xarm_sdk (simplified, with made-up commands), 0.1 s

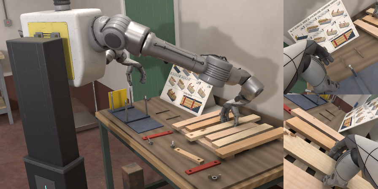R 559 -496 50, -8 6 -99, 47 89 1, 53, tips 13 16 134, 25 85 135, 6 85 135, -11 86 131. L 543 18 215, -5 -9 -99, -88 48 0, 55, tips 13 -15 134, 25 -86 135, 6 -87 135, -11 -87 131. Base. Camera -906 -996 716, 79 54 -31, 54 -84 -8
right.set_servo_cartesian([558.8, -495.9, 49.5, 179.2, -5.9, 152.3])
right.set_gripper_position(432)
right.move_thumb(13.0, 16.2, 133.8)
right.move_index(24.7, 85.3, 135.3)
right.move_middle(6.3, 84.8, 135.1)
right.move_ring(-11.3, 86.3, 131.4)
left.set_servo_cartesian([542.6, 17.9, 215.3, 179.9, -5.9, -118.9])
left.set_gripper_position(452)
left.move_thumb(12.8, -15.2, 133.9)
left.move_index(24.7, -86.2, 135.3)
left.move_middle(6.5, -86.9, 135.3)
left.move_ring(-11.2, -87.2, 131.3)
base.move(0.0, 0.0, 0.0)

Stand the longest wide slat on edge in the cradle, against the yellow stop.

right.set_servo_cartesian([558.8, -495.7, 47.6, 179.7, -6.0, 152.3])
right.set_gripper_position(443)
right.move_thumb(13.0, 15.2, 134.8)
right.move_index(24.8, 85.8, 135.3)
right.move_middle(5.7, 87.4, 136.0)
right.move_ring(-11.3, 86.1, 131.3)
left.set_servo_cartesian([543.1, 17.9, 215.1, 179.9, -5.9, -118.9])
left.set_gripper_position(453)
left.move_thumb(13.2, -15.4, 134.1)
left.move_index(24.7, -86.4, 135.4)
left.move_middle(6.4, -87.0, 135.4)
left.move_ring(-11.3, -87.1, 131.3)
